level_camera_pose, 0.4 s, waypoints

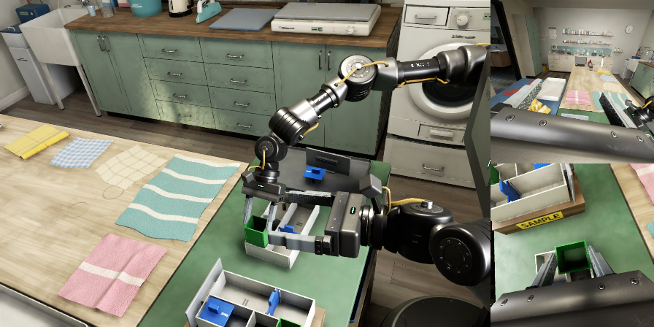R -54 793 757, -27 82 -51, -89 0 46, 58. L 16 469 458, -94 7 33, 34 18 92, 110. Base. Camera 1769, -7 61 79, 99 11 0
R486698439473582449411500546058 L504617364406507533534518592110 B500500500

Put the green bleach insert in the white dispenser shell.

R486706439473582449412500547049 B500500501
